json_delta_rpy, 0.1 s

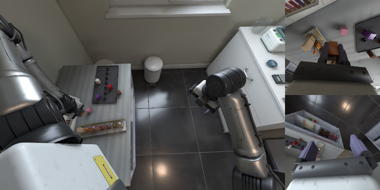R 493 18 381, 0 0 -100, 0 -100 0, 94. L 26 444 138, 0 0 -100, 94 35 0, 24. Base. Camera 198 45 855, 26 30 -92, 76 -65 0

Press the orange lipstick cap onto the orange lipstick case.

{"left": {"position": {"x": -2.0, "y": -8.4, "z": 0.0}, "rotation": {"roll": 0.2, "pitch": 0.3, "yaw": 4.1}, "grip": 0.17}}
